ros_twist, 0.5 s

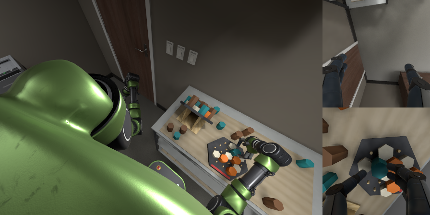R 521 -255 111, -3 -1 -100, -85 -52 3, 45, tips 0 -31 145, 12 31 146, -12 31 147. L 389 622 88, 15 19 -97, -98 18 -11, 126, tips 0 75 145, 12 -74 147, -12 -74 147. Base. Camera 88 45 849, 43 34 -84, 62 -78 0

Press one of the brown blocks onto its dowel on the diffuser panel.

right_twist: {linear: {x: 0.226, y: -0.030, z: 0.026}, angular: {x: 0.02, y: -0.02, z: 0.57}}
right_gripper: {position: 0.056}
right_thumb: {thumb_x: 0.000, thumb_y: -0.005, thumb_z: 0.002}
right_index: {index_x: 0.000, index_y: 0.004, index_z: 0.000}
right_middle: {middle_x: 0.000, middle_y: 0.004, middle_z: 0.000}
left_twist: {linear: {x: 0.000, y: 0.000, z: 0.000}, angular: {x: 0.00, y: 0.00, z: 0.00}}
left_gripper: {position: 0.126}
left_thumb: {thumb_x: 0.000, thumb_y: 0.000, thumb_z: 0.000}
left_index: {index_x: 0.000, index_y: 0.000, index_z: 0.000}
left_middle: {middle_x: 0.000, middle_y: 0.000, middle_z: 0.000}
cmd_vel: {linear: {x: 0.000, y: 0.000}, angular: {z: 0.000}}
